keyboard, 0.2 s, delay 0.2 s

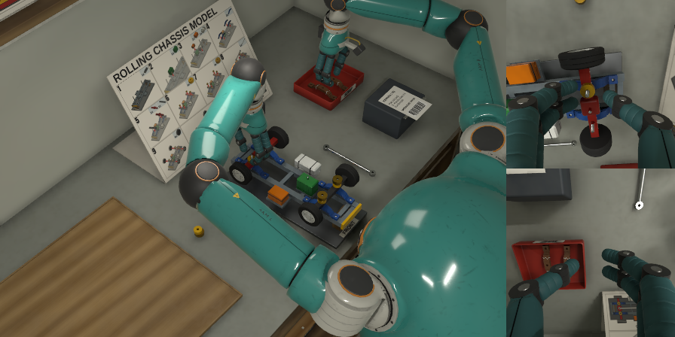R 186 1173 1380, 0 100 0, -62 0 -78, 27, tips 0 -23 145, 12 21 147, -12 22 147. L -20 1198 1138, 0 100 0, -66 0 75, 30, tips 0 24 146, 12 -23 147, -12 -23 146. Base. Camera 1315, -1 74 67, 100 1 0

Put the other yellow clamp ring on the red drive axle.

L> a17 r3 s19 q2
